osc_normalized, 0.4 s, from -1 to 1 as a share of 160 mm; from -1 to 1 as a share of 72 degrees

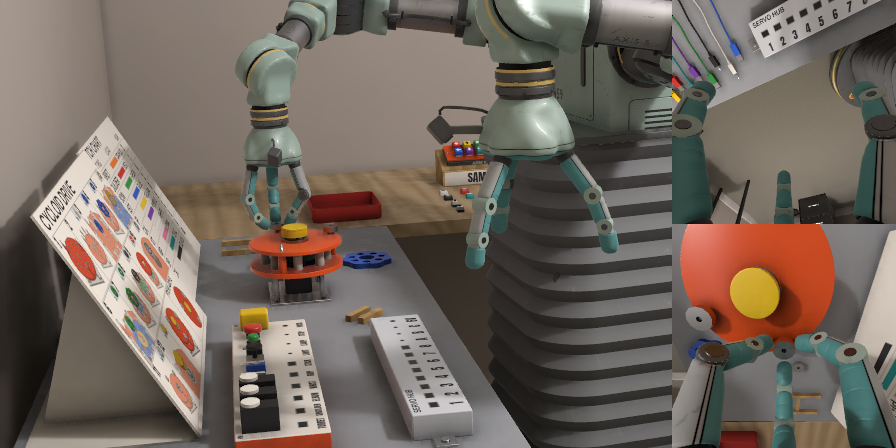R 551 -126 109, 0 0 -100, 81 -58 0, 27, tips 0 -22 146, 19 11 146, -18 11 145. L 378 509 209, 0 0 -100, 0 -100 0, 142, tips 0 82 147, 71 -41 147, -71 -41 147. Base. Camera 780 1525 494, -19 -95 -23, -98 21 -6

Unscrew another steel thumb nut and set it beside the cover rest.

[-0.003, 0.001, 0.000, -0.004, 0.001, -0.705, 0.55, 0.000, -0.007, 0.003, 0.007, 0.004, 0.005, -0.012, 0.000, 0.006, 0.000, 0.000, 0.000, 0.000, 0.000, 0.000, -1.00, 0.000, 0.000, 0.000, 0.000, 0.000, 0.000, 0.000, 0.000, 0.000, 0.000, 0.000, 0.000]
